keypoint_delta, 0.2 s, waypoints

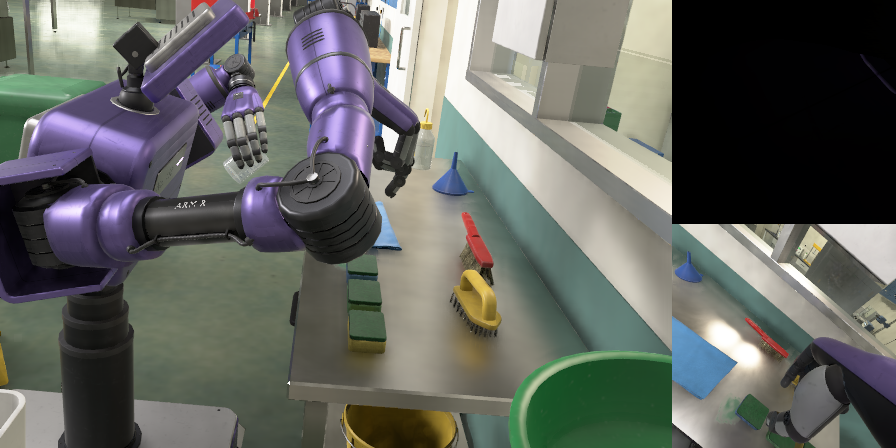R 108 388 1258, -8 100 0, 99 8 7, 36, tips 26 38 218, 26 126 219, 11 76 130, -18 71 116, -37 68 104. L -240 575 2001, 32 92 -23, 6 22 97, 81, tips 26 -27 217, 37 -136 219, 7 -133 219, -22 -130 213, -48 -132 191. Camera 1462, 3 36 93, 100 -9 0

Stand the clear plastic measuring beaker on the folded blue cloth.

R500500500505501500496500499t500500500i499500500m500500500r500500500l500500500 L517461496529485476515491506t500475496i499515498m500509498r500503500l500500500
